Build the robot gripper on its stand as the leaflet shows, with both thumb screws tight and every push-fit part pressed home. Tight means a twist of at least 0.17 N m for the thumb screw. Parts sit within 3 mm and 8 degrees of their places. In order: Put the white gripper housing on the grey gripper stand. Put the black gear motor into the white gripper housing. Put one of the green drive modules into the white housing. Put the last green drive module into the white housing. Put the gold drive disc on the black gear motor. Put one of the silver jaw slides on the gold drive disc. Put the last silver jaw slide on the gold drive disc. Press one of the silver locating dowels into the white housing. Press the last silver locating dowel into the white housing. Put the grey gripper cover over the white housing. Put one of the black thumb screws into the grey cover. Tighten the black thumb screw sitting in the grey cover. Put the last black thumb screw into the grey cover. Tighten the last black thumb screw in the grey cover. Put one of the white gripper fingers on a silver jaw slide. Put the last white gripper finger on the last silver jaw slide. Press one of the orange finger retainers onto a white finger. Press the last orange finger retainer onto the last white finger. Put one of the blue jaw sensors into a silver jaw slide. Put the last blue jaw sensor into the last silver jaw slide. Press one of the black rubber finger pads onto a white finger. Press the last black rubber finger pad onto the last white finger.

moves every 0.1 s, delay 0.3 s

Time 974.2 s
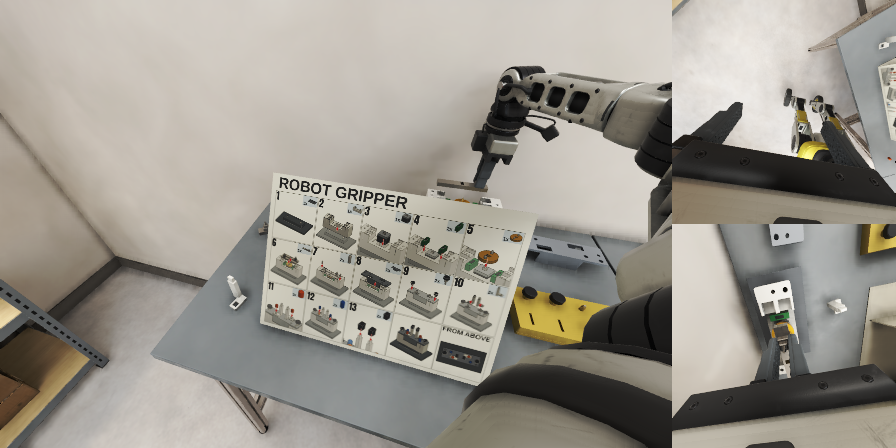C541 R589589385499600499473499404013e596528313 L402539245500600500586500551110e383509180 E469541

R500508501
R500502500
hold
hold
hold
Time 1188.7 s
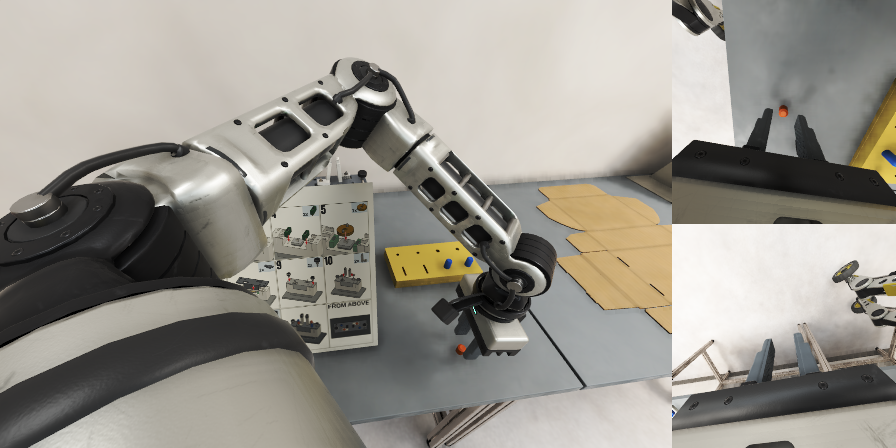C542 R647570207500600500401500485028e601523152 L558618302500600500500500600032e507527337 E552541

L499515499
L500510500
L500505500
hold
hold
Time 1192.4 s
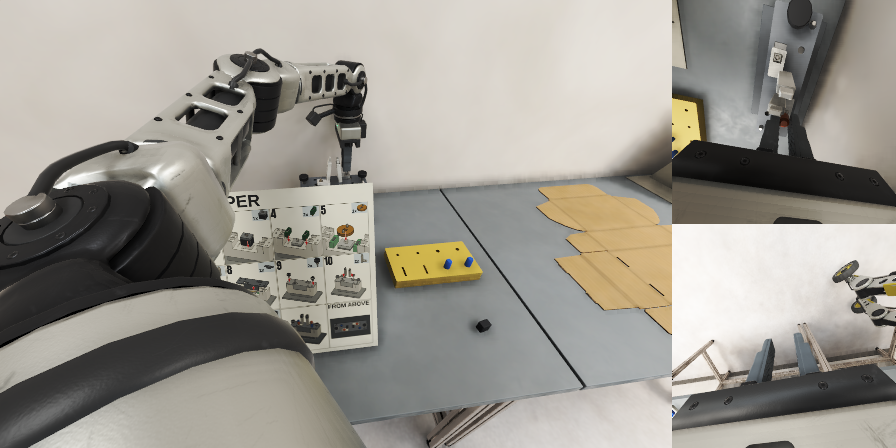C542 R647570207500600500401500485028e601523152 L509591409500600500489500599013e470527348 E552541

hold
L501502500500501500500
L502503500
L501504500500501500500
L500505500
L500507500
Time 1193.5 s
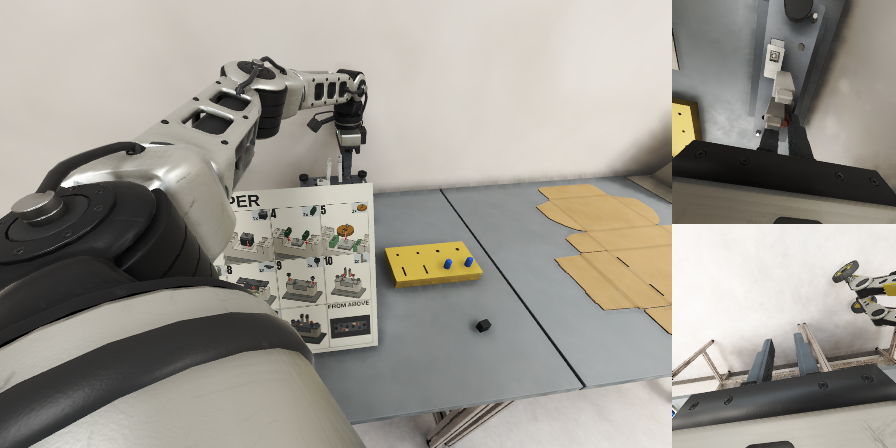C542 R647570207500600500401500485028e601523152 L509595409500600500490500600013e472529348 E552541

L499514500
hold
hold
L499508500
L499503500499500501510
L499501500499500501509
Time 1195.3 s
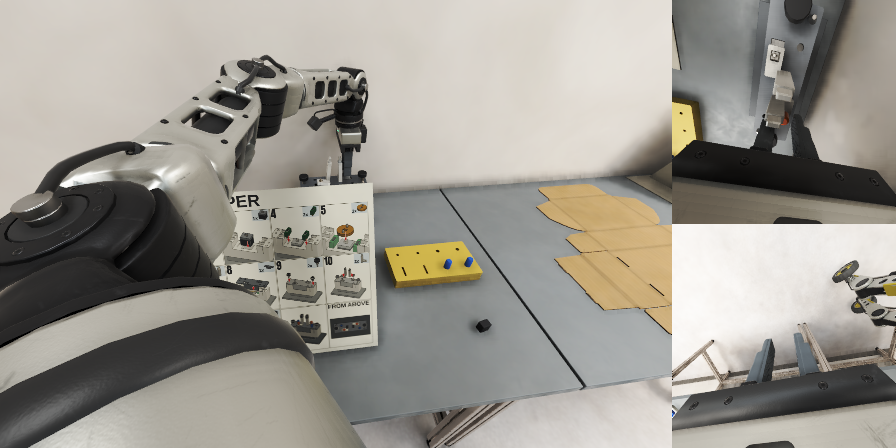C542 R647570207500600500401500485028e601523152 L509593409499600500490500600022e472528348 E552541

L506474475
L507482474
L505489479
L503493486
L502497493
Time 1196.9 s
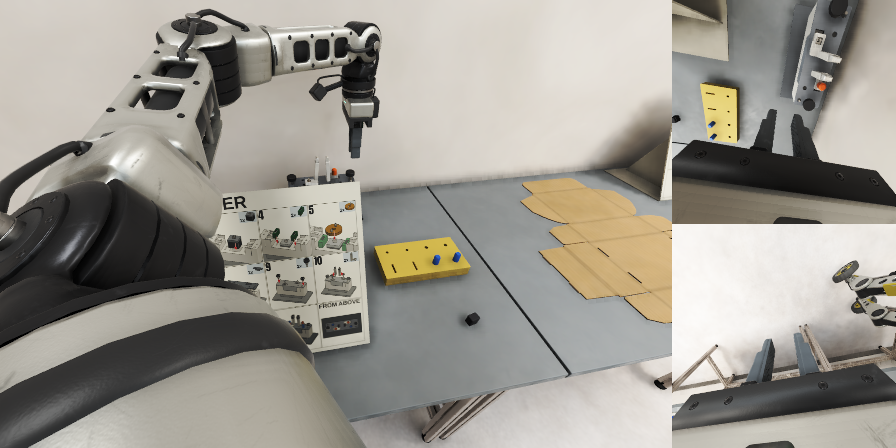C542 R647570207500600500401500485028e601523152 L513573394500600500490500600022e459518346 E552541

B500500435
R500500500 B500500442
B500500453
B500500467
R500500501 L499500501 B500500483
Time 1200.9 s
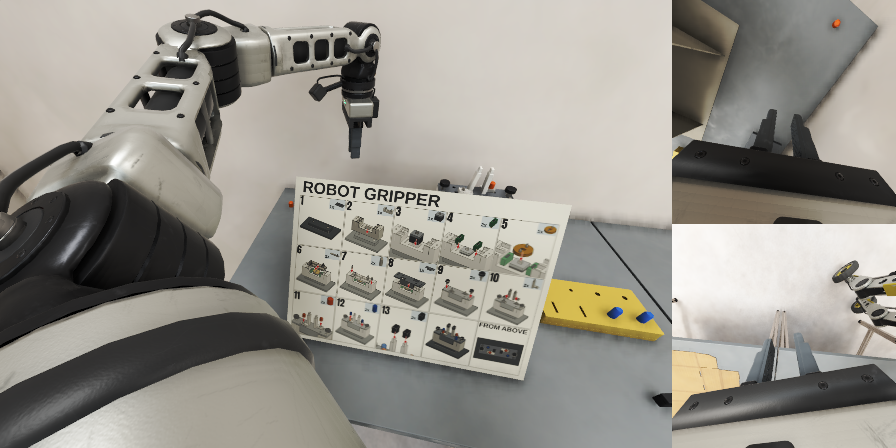C542 R647570207500600500401500485028e601523152 L512573394500600500491500600022e459518346 E552541

L470516512500498500500
L459521516500498500500
L452526518500498500500
L449529520500498500500
L450531520500497500500
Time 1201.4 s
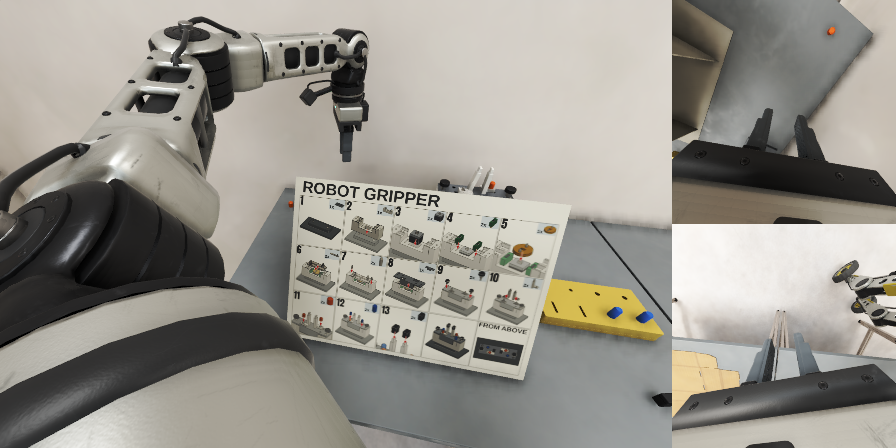C542 R647570207500600500401500485028e601523152 L505577398500600500489500599032e455520346 E552541

L452535519500497500500
L458541516500498500500
L465545514501498500500
L477545509
L488541505
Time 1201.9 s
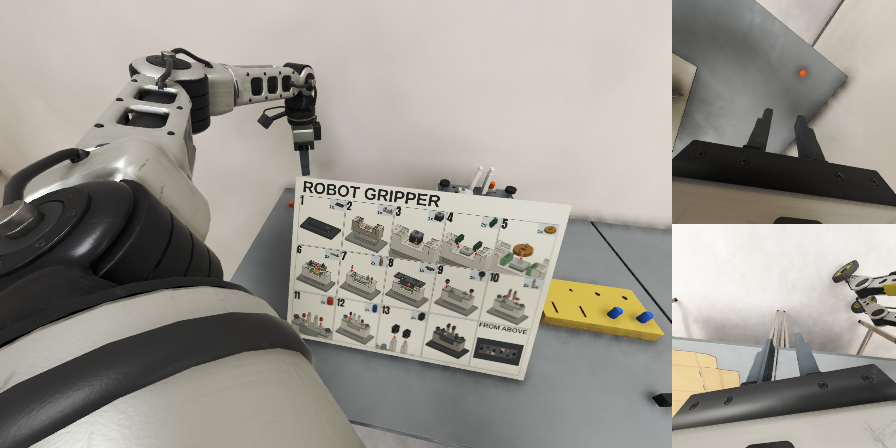C542 R647570207500600500401500485028e601523152 L479593408500600500485500599032e447528345 E552541

L496531502500500500500
L499520501
L500510501
hold
hold
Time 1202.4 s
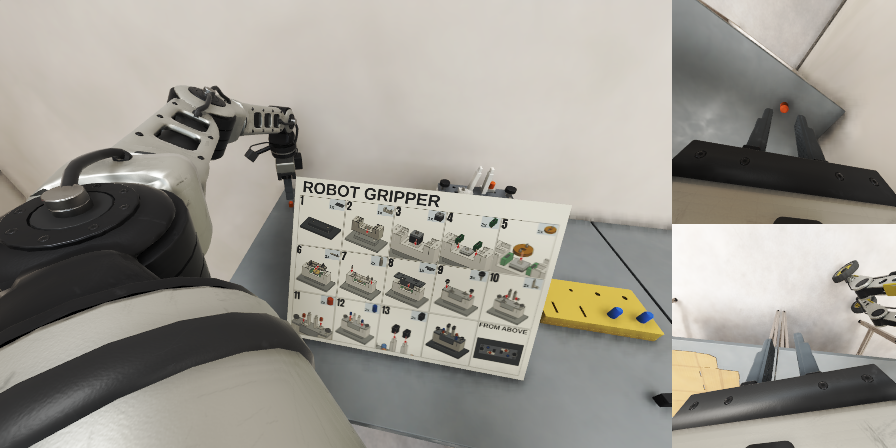C542 R647570207500600500401500485028e601523152 L468617412500600500483500599032e453538346 E552541

hold
hold
L500505499
L500511499
L501512500
L501510500
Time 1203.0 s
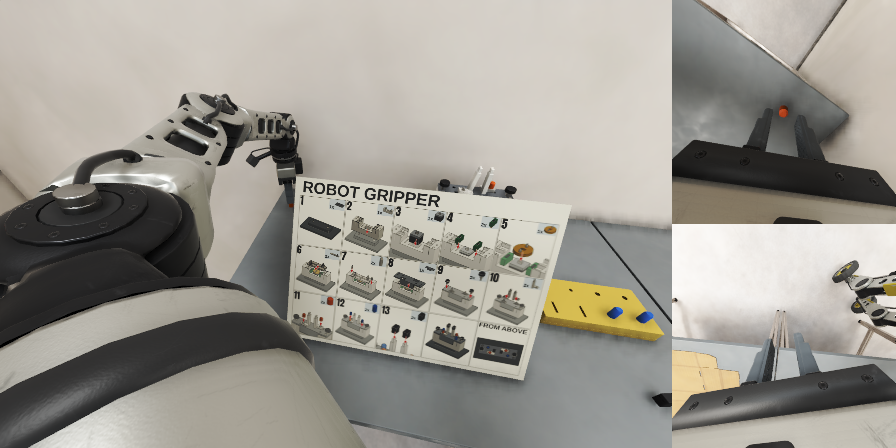C542 R647570207500600500401500485028e601523152 L468618413500600500483500599032e454539346 E552541

L500508500
L500506500
hold
hold
L500500500500500500468
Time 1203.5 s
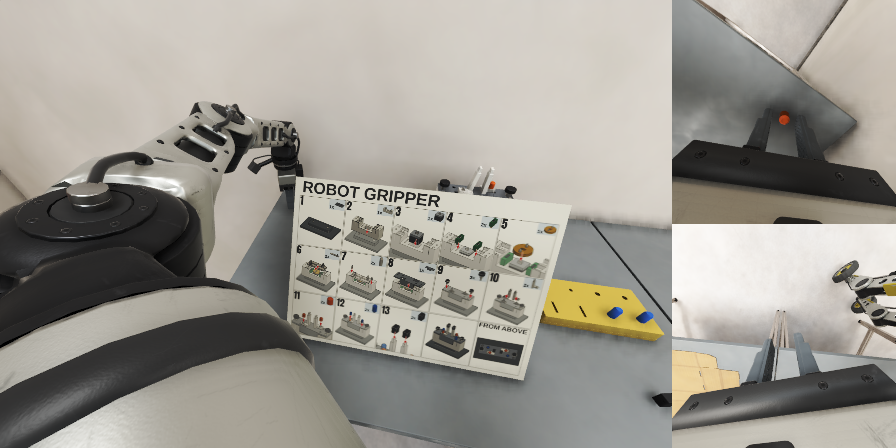C542 R647570207500600500401500485028e601523152 L468623413500600500483500599032e456542346 E552541

hold
L500500500
hold
hold
hold
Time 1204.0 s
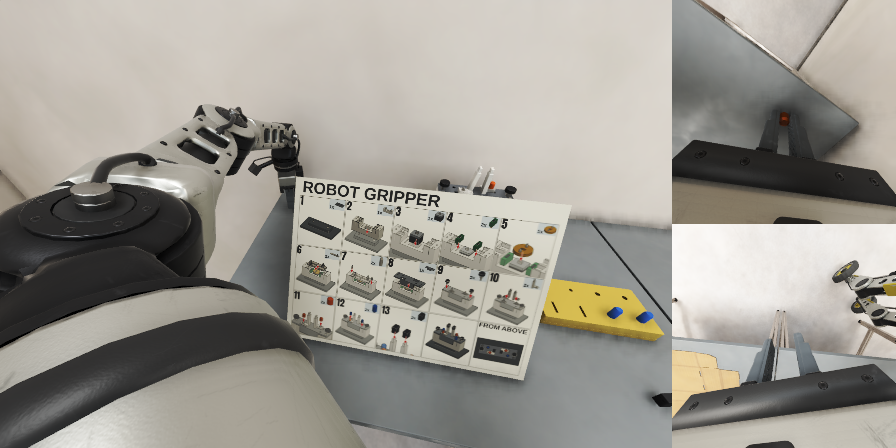C542 R647570207500600500401500485028e601523152 L468624413500600500483500599013e457543346 E552541

L500491500
L500479500
L499464500
L500453500e481472497
L504445498
L509442496
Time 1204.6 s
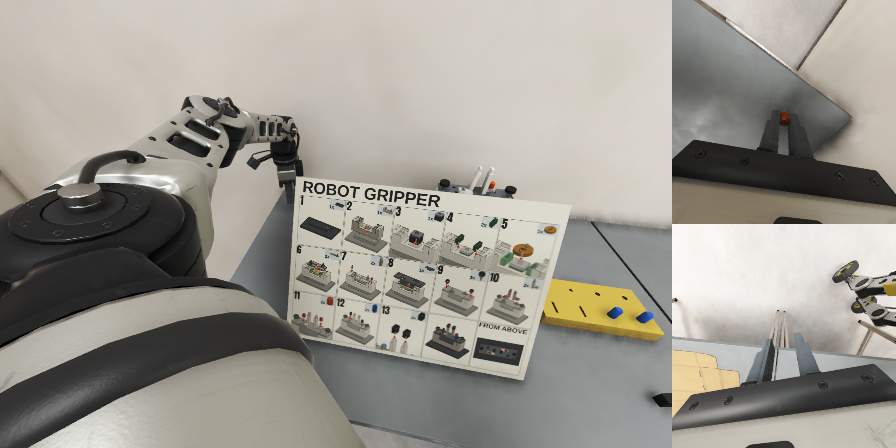C542 R647570207500600500401500485028e601523152 L468618413500600500483500599013e454540346 E552541

L519445492
L531450487
L541459483
L546467481
L543475483
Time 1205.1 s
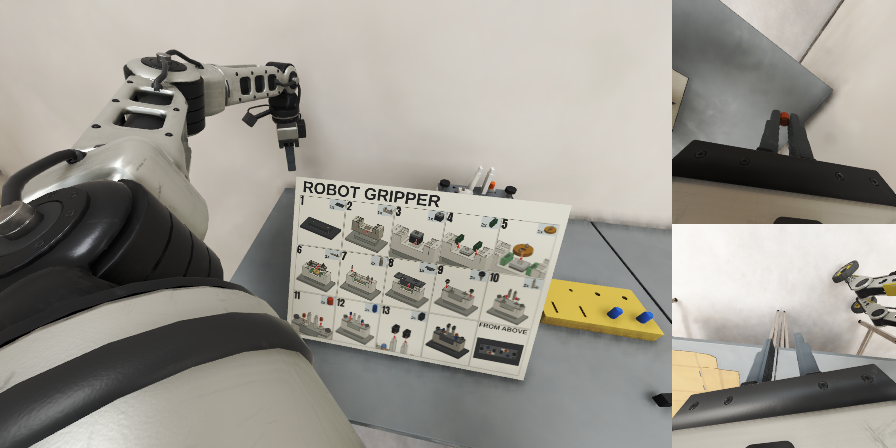C542 R647570207500600500401500485028e602523152 L474589410500600500483500598013e445527344 E552541

L536481485
L527487489e510491501
L518491493e508493501
L509495497e504496500
hold
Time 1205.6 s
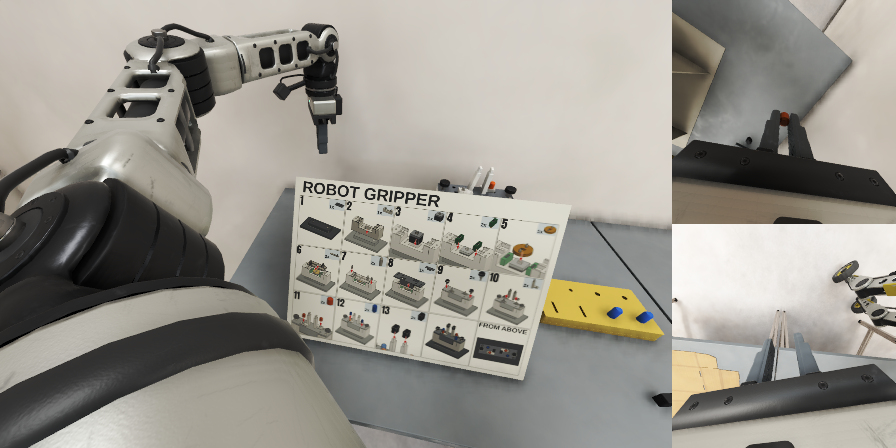C542 R647570207500600500401500485028e601523152 L495573401500600500483500599013e449521345 E552541

hold
hold
B500500497
B500500489
B500500478
R500500499 L501500499 B500500467
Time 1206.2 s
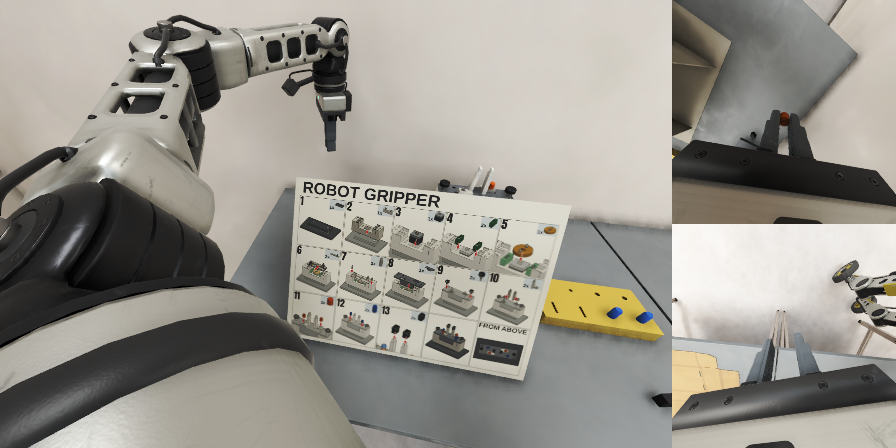C542 R647570207500600500401500485028e601523152 L499572400500600500483500599013e451519345 E552541

B500500457
R500500499 L501500500 B500500447
R500500499 L501500500 B500500439
B500500432
R500500499 B500500427
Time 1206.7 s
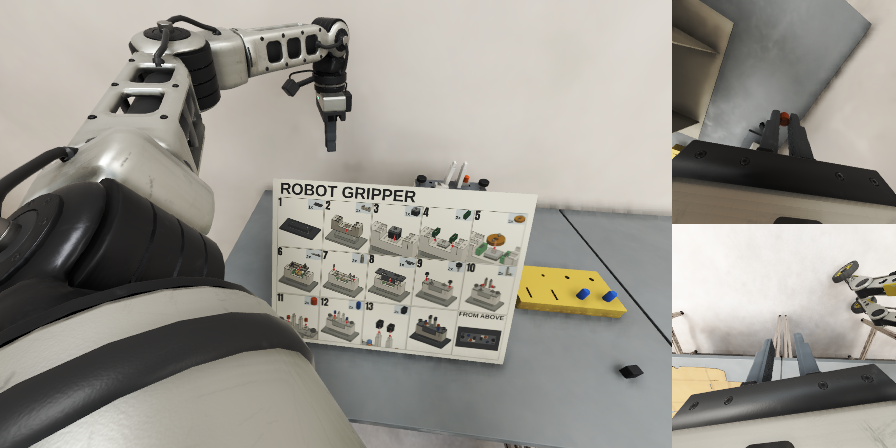C542 R647570207500600500401500485028e601523151 L499572399500600500483500599013e451519345 E552541

R500500499 L501500500 B500500424
B500500423
B500500423
B500500425
B500500428
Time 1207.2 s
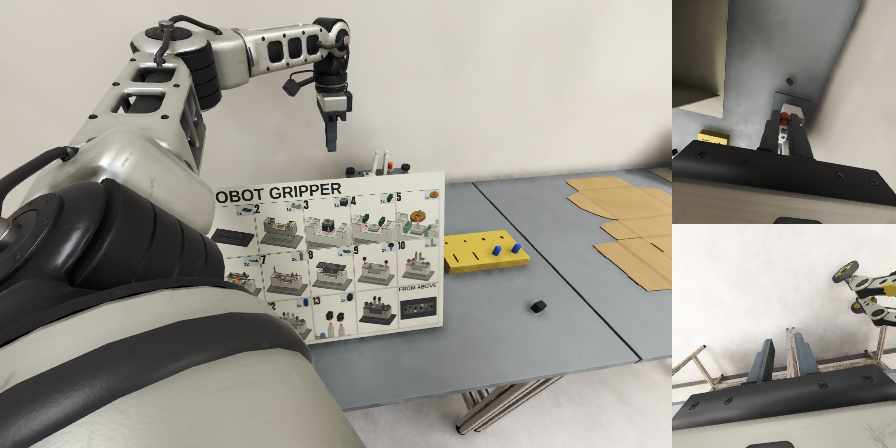C542 R647570207500600500401500485028e601523151 L499572400500600500483500599013e452519345 E552541

B500500433
B500500441
L499500500 B500500449
R500500501 B500500459
L499500500 B500500469
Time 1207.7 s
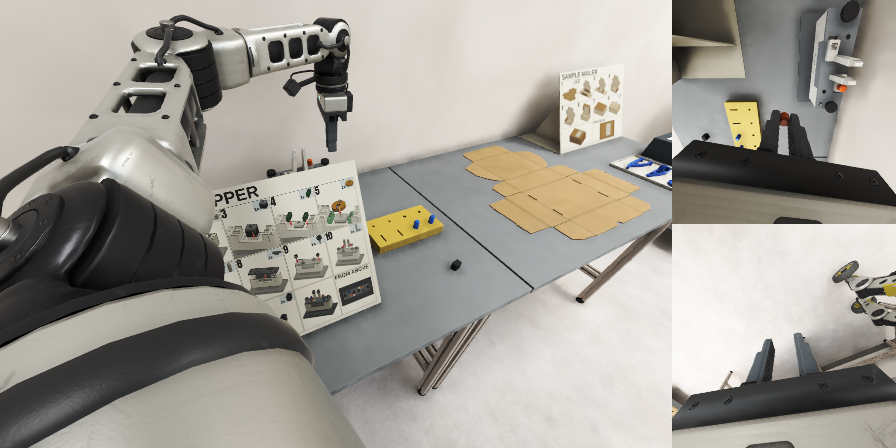C542 R647570207500600500401500485028e601523151 L499572400500600500483500599013e452519345 E552541

R500500501 L499500500 B500500480
R500500501 B501500491
R500500502 L498500501 B507500499
B520500501
B535500500
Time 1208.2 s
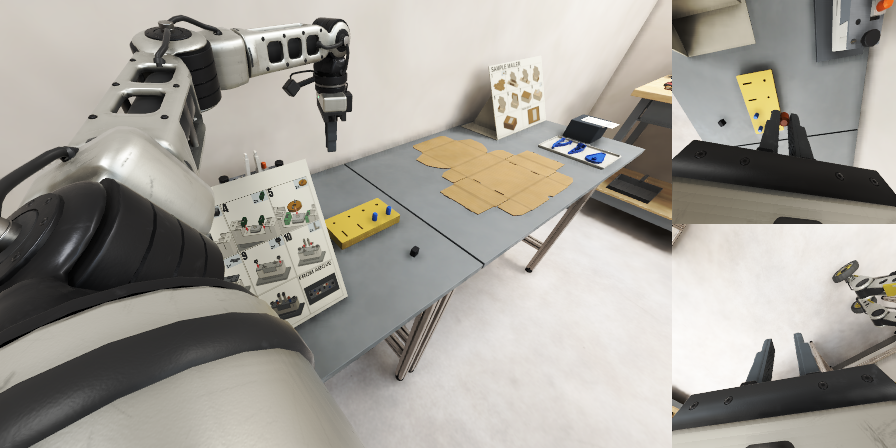C542 R647571207500600500401500485028e601523151 L499572399500600500483500599013e451519345 E552541

L503501501 B548500500
B555500500
R500500500 B557500500
B554500500
B547500500
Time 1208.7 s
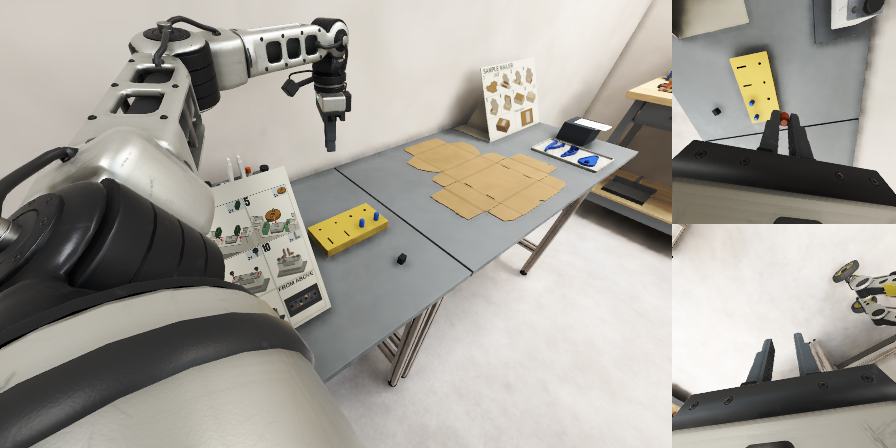C542 R647570207500600500401500485028e602523152 L498572400500600500483500599013e451520345 E552541

B535500500
B520500500
B506500502
B499500510
B498500524
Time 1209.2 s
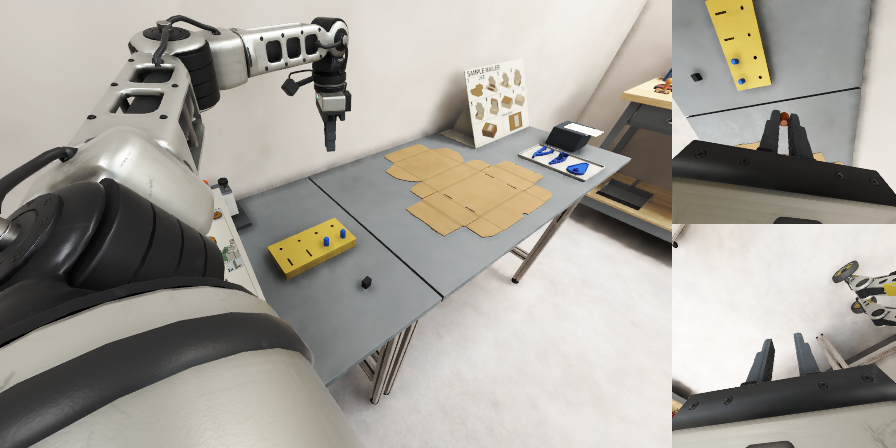C542 R647571207500600500401499485028e601523151 L498572399500600500483500599013e450519345 E552541

R500500502 L499501501 B500500539
L499501501 B501500551
R500500502 B501500560
L499500500 B500500567
L499500500 B500500572
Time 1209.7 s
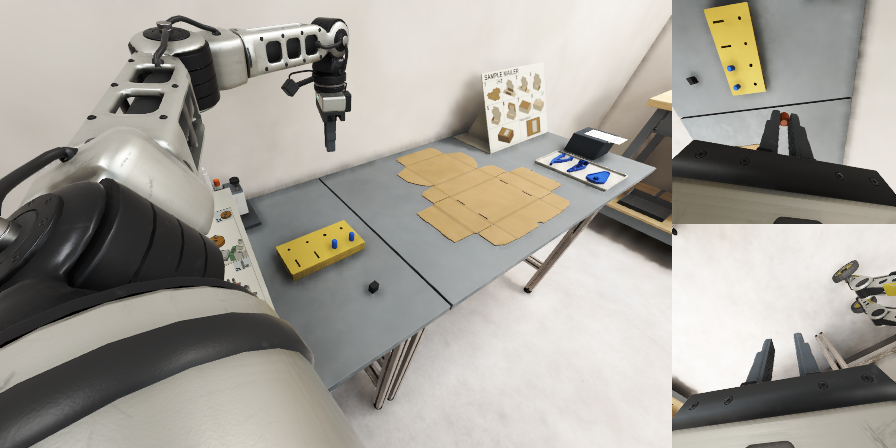C542 R647571207500600500401500485028e601523152 L498572400500600500483500599013e451520345 E552541

B500500573
B501500571
B500500566
B500500558
B500500548
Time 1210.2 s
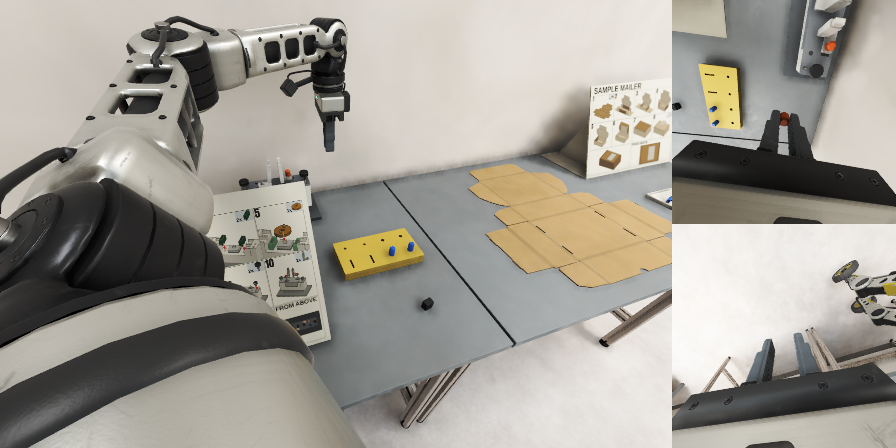C542 R647570208500600500401500485028e602523152 L498572400500600500483500599013e451520345 E552541

B500500536
R501500499 L502500500 B500500522
hold
R500500498 L502499500
hold
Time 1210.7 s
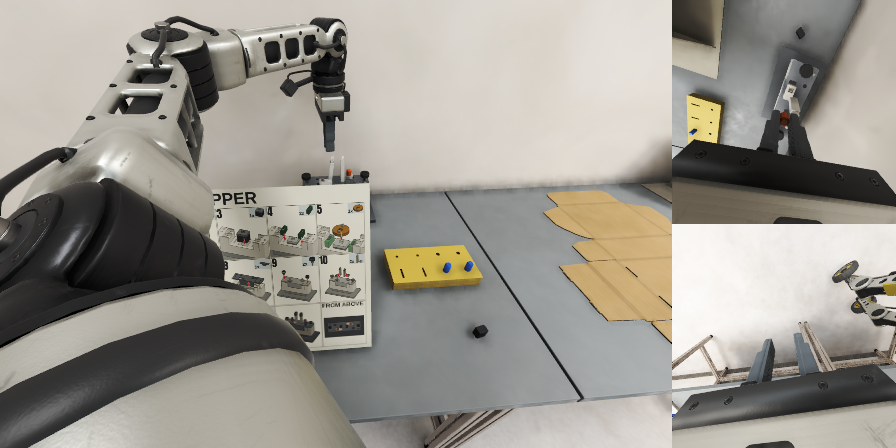C542 R647570208500600500401500485028e602523152 L498572400500600500483500599013e451520345 E552541

hold
hold
L498505502500505500500
L497512504500510500500
L497522504500510500500
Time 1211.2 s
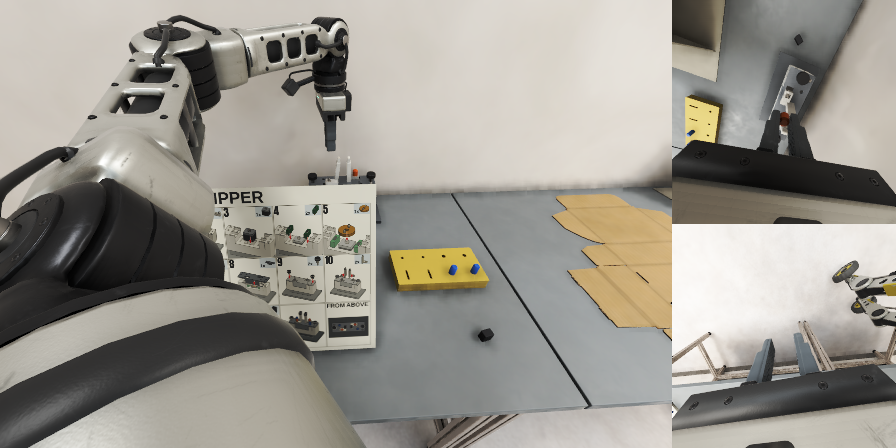C542 R647570207500600500401500485028e601523152 L498572400500600500483500599013e451519345 E552541

L498530503500507500500
L499532502500504500500
L500528501
L501521500
L500514500
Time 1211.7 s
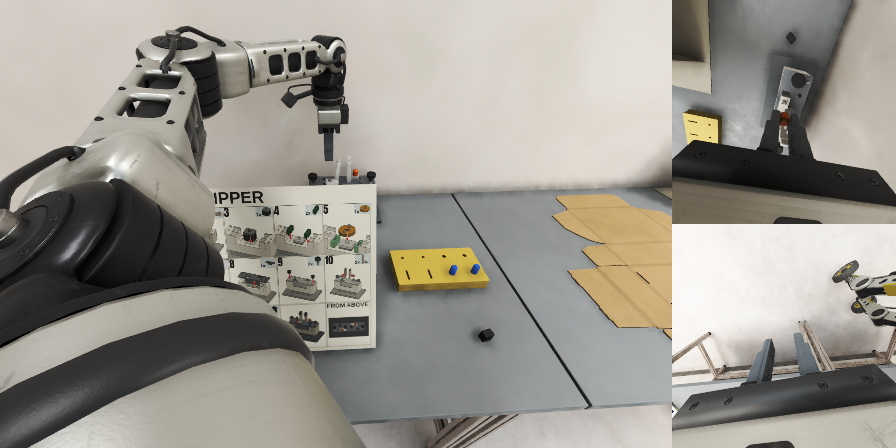C542 R647570207500600500401500485028e601523152 L497581401500600500496500600013e452522346 E552541

L500507500
L500502500
hold
hold
L501501499
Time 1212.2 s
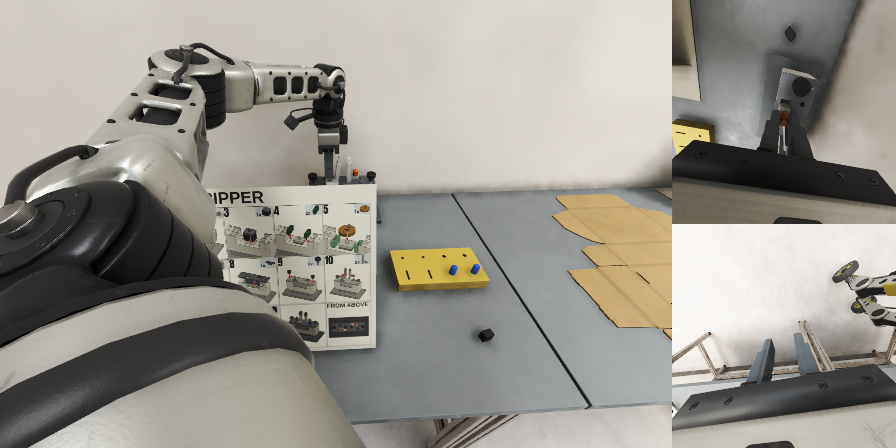C542 R647570207500600500401500485028e601523152 L497591401500600500497500600013e452525346 E552541

L503503499
L503504499
L501505500
L500507500
R500500500 L499511500
L499515500500500500500
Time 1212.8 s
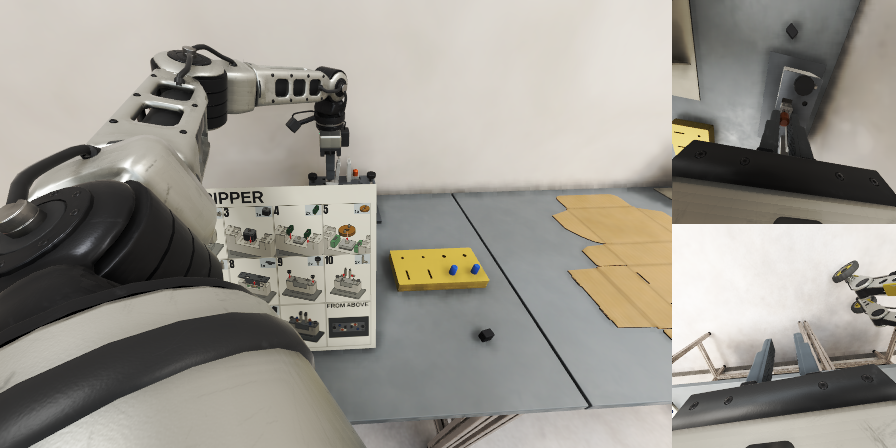C542 R647570207500600500401500485028e601523152 L498592401500600500497500600013e453526346 E552541

L498518500
L497517500
L497518500
L496518500
L496518500
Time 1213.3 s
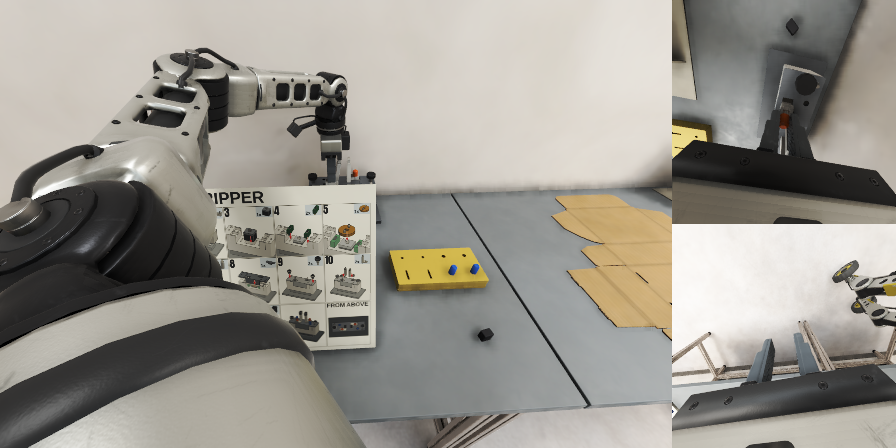C541 R647571207500600500401500485028e601523152 L499594402501600501497499600013e453527347 E552541

hold
hold
L496518500
hold
L496519500
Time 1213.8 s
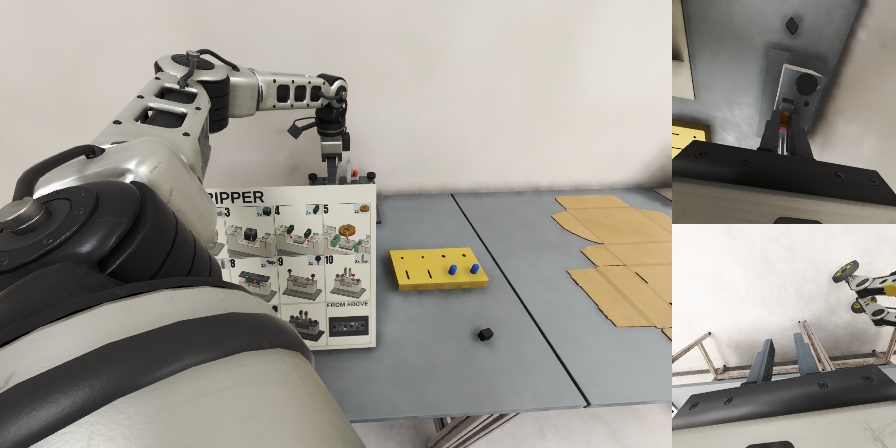C541 R647571208500600500401500485028e601523153 L499595402501600502497498600013e453527347 E552541

L496520500
L496521500
hold
hold
L498515500499500501509
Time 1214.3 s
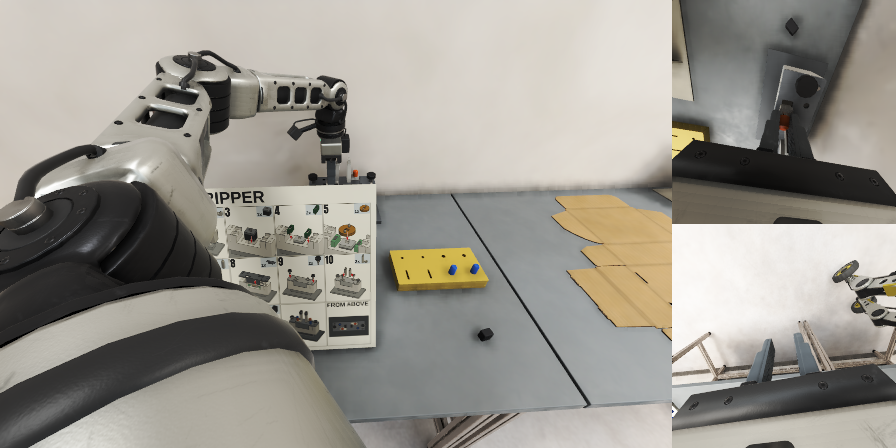C541 R647571208500600500401500485028e601523153 L499596402501600501497499600013e453527347 E552541

L498512500
L498508500
L498504500
L498502500
L498501500
L498500500
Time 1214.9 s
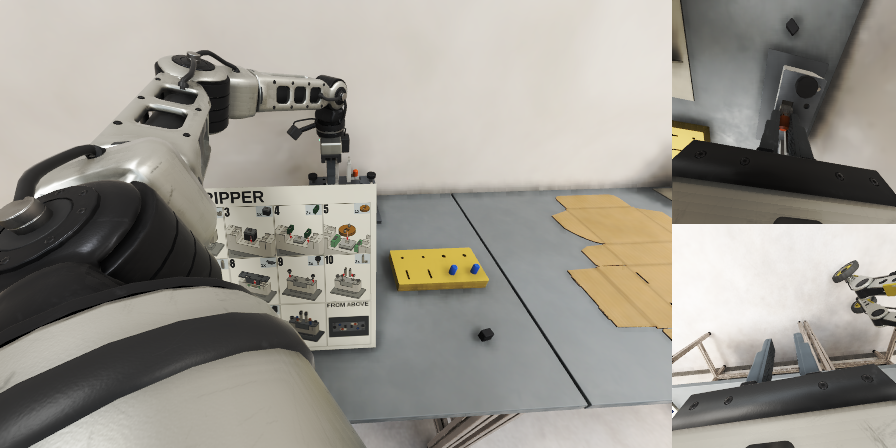C542 R647570207500600500401500485028e601523152 L499595401501600501497499600013e453527347 E552541

L497500500
hold
hold
L499501500
hold
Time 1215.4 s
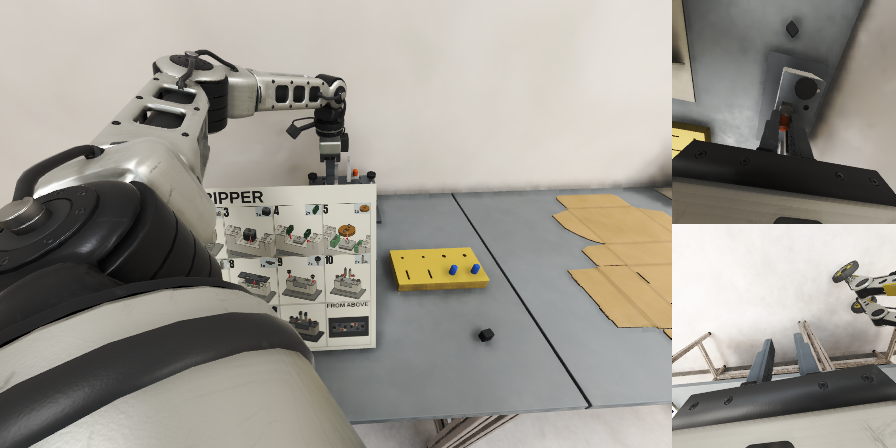C542 R647570207500600500401500485028e601523152 L498595401500600500497500600013e452527346 E552541

hold
L499500500
L498500500
hold
L499501500
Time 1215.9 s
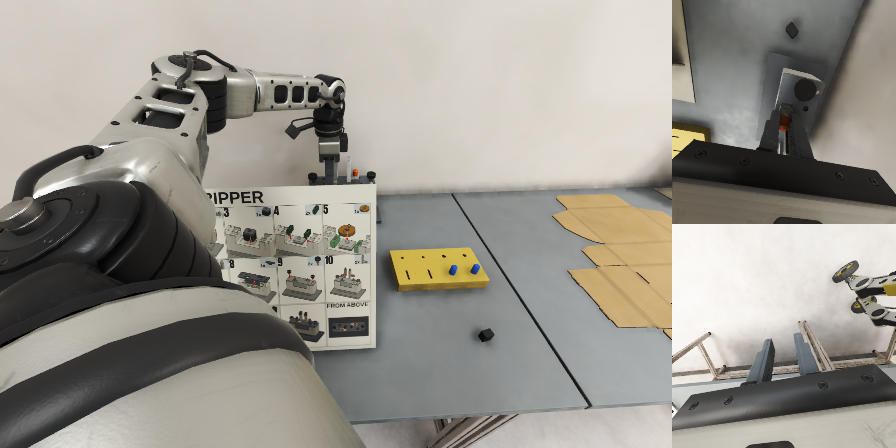C542 R647570207500600500401500485028e601523152 L498595401500600500497500600013e452527346 E552541

L499501500
L498501500
hold
hold
hold
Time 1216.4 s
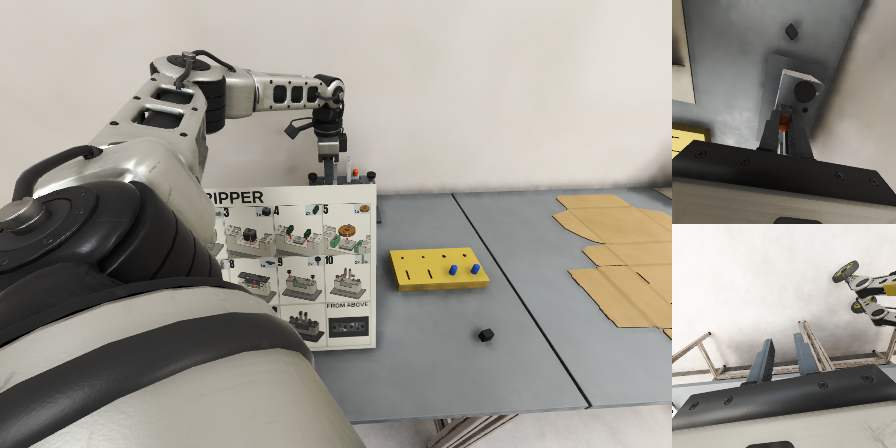C542 R647570207500600500401500485028e601523152 L497595401500600500497500600013e452527346 E552541

L499501500
L498501500
hold
L498501500
L497501500
hold
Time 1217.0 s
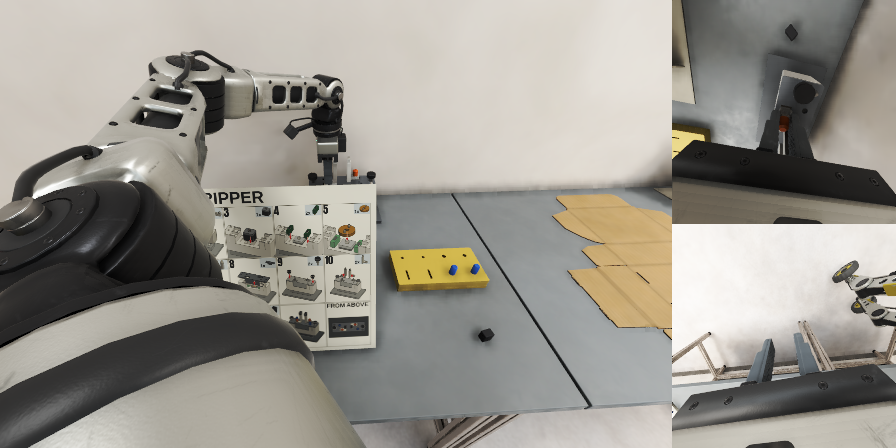C542 R647570207500600500401500485028e601523152 L497595401501600500497500600013e451527346 E552541

L498501500500500500509
hold
hold
hold
hold
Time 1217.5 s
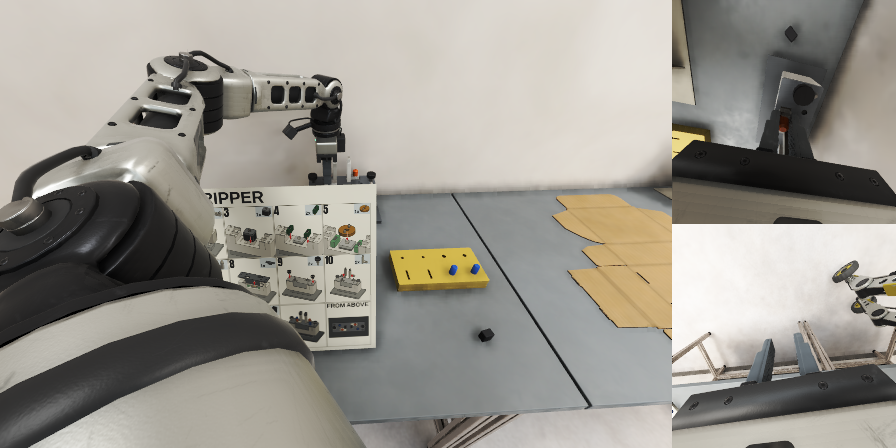C542 R647570207500600500401500485028e601523152 L496595401501600500497500600013e451527346 E552541

hold
L498501500
L497501500
hold
hold
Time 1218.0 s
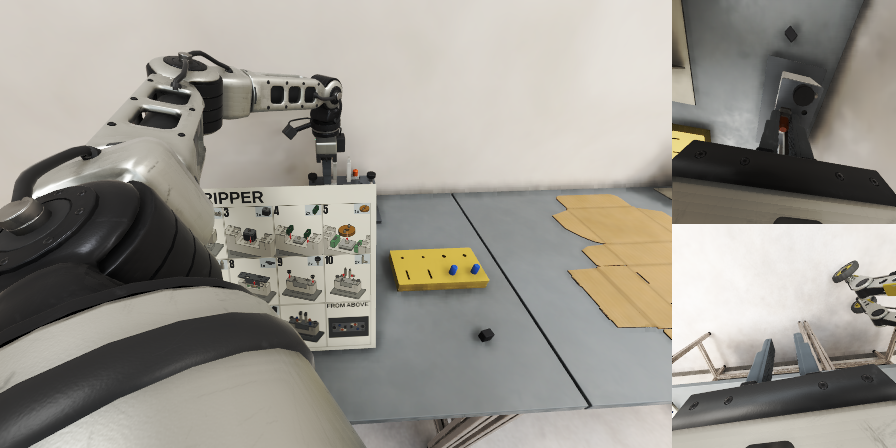C542 R647570207500600500401500485028e601523152 L496595401501600500497500600013e451527346 E552541

hold
L499501500500500500510
L499501500500500500509
hold
hold
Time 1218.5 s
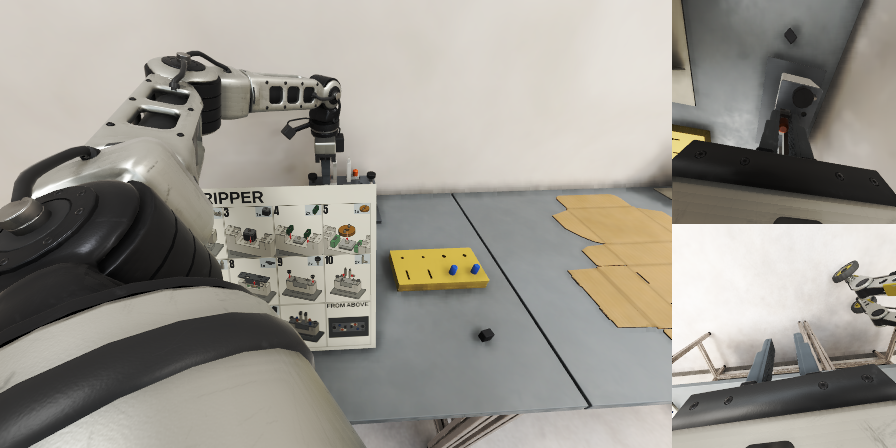C542 R647570207500600500401500485028e601523152 L495595401501600500497500600013e450527346 E552541

L502498500
L503497500
L503496500
L503495500
L502496500
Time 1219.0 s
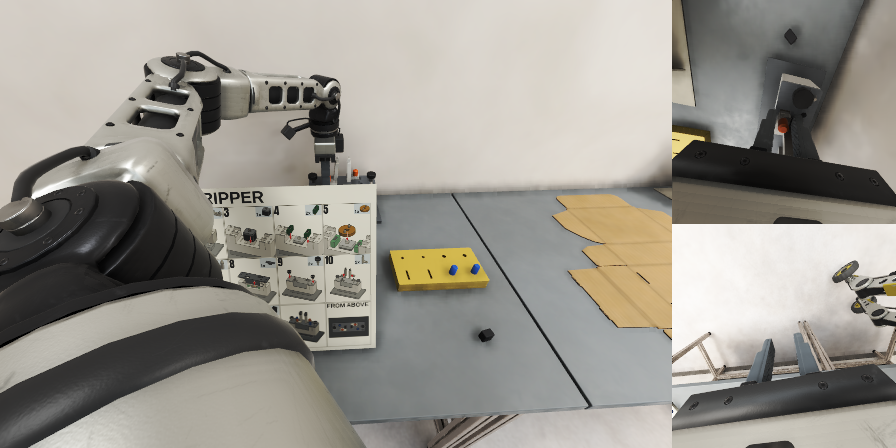C542 R647570207500600500401500485028e601523152 L495595401501600500497500600022e450527346 E552541

L501498500
hold
hold
L500501500
L501502500500500500478
hold
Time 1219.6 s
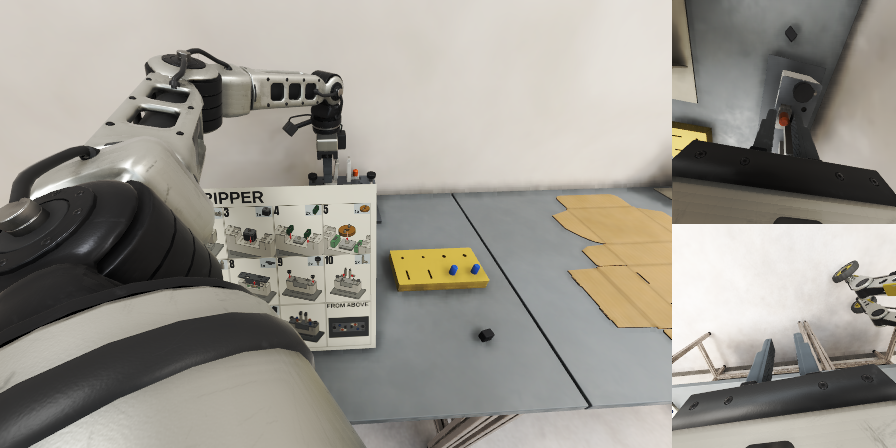C542 R647570207500600500401500485028e601523152 L497594401501600500497500600022e451527346 E552541

hold
hold
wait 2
L500504500
L500507500
L500510500
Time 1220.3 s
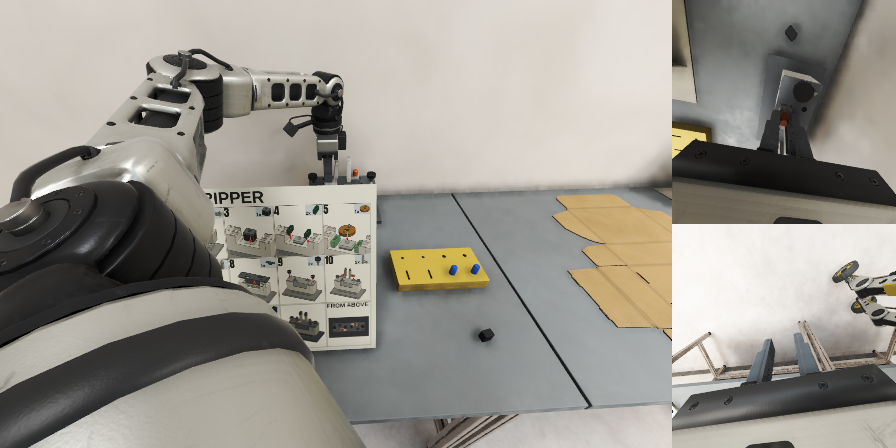C542 R647570207500600500401500485028e601523152 L497594401501600501497499600013e451527346 E552541

L500513500
L500514500
L500514500
L500512500499501501500
hold
